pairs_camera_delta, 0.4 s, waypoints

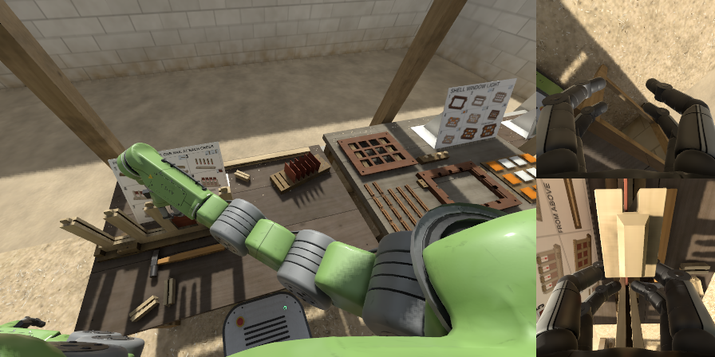R -326 111 681, 0 61 79, 25 76 -59, 13, tips 18 -15 146, 18 14 146, -18 15 146, -18 -14 146. L -721 505 599, -15 59 79, -85 -49 20, 50, tips 18 33 147, 18 -33 146, -18 -33 146, -18 33 147. Base. Head -14 53. Camera 1539, 0 -61 -80

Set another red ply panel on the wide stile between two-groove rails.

R: position x=+0 y=-55 z=-72 rotation rx=-0.1 ry=+0.2 rz=-0.1 grip=-11 thumb thumb_x=+0 thumb_y=+1 thumb_z=+1 index index_x=+0 index_y=+1 index_z=+1 middle middle_x=+0 middle_y=+0 middle_z=+1 ring ring_x=+0 ring_y=+1 ring_z=+1 | L: position x=+0 y=+0 z=+0 thumb thumb_x=+0 thumb_y=+0 thumb_z=+0 index index_x=+0 index_y=+0 index_z=+0 middle middle_x=+0 middle_y=+0 middle_z=+0 ring ring_x=+0 ring_y=+0 ring_z=+0 | base forward=+0 left=+0 turn_left=+0.0
